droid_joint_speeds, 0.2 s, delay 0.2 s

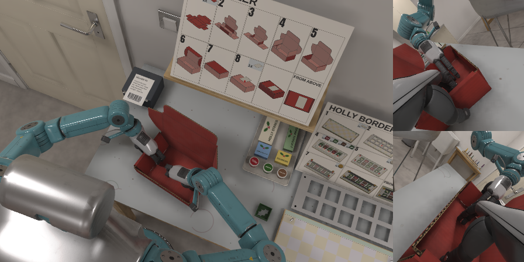R joints 47 50 -70 117 67 -51 -25, 359 -113 876, 6 0 -100, 14 99 0, 82, tips 14 -1 125, 21 96 125, 4 95 125. L joints 44 25 -55 97 72 -74 -46, 394 32 887, 0 -1 -100, 14 99 -1, 42, tips 16 -28 124, 21 -87 125, 4 -84 125. Torso joints 360. Base. Camera 23 -333 2281, 35 17 -92, 44 -90 0

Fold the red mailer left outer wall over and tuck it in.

[0.00, 0.00, 0.00, 0.00, 0.00, 0.00, 0.00, 0.14, 0.000, 0.000, 0.000, 0.000, 0.000, 0.000, 0.000, 0.000, 0.000, 0.00, 0.00, 0.00, 0.00, 0.00, 0.00, 0.00, 0.62, 0.001, -0.010, -0.003, 0.000, 0.012, 0.003, 0.000, 0.000, 0.000, 0.000, 0.000, 0.000, 0.00]
